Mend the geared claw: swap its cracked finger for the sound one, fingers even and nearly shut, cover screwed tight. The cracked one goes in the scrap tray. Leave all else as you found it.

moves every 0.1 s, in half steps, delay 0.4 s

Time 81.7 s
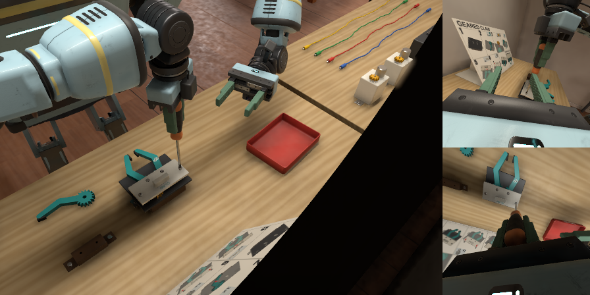C548 R478625376500600500519500598029e417571328 L507625390453500412412501547060e534561482

R498504499500488500500
hold
hold
R500500500
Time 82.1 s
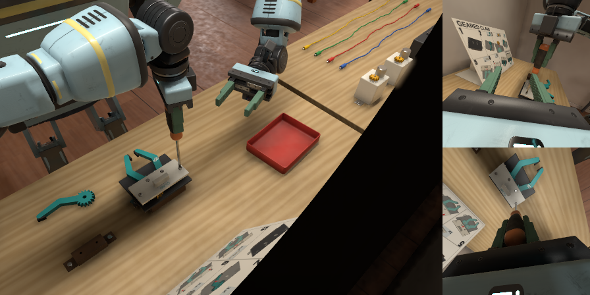C548 R477625376500600500462500592029e418573328 L507625390453501412412501547060e534561482

R500496500
R500492500
R502488501
hold
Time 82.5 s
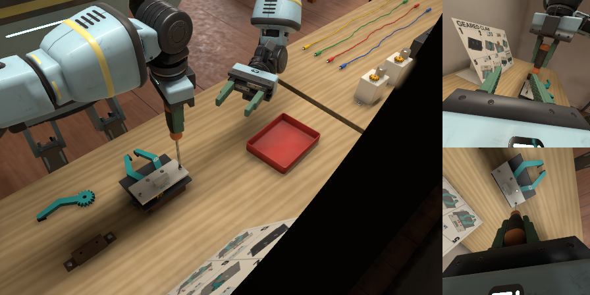C548 R477625376500600500453500588029e418573328 L507625390453500412412501547060e534561482

R500496500
hold
hold
R502492501500516500500e499486502
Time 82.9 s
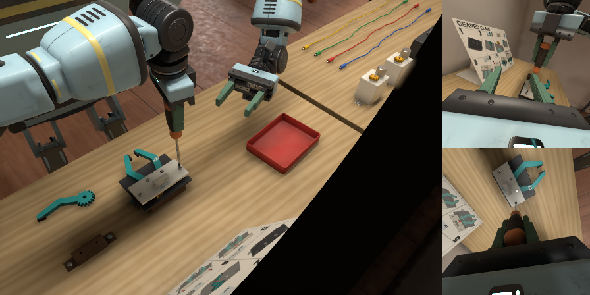C548 R477624376500600500453500588029e418572328 L507625390453500412412501547060e534561482

R502484501500536500500
R502478501500558500500
R501480498500572500500
R499488497500580500500
R497496497500582500500
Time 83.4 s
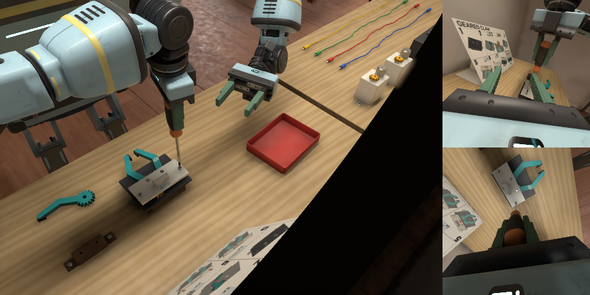C548 R478623376500600500457500590029e418571328 L507625390453501412412501547060e534561482

R494500494500582500500
R492500491500582500500
R489498488500582500500
R486498485500582500500e481482486
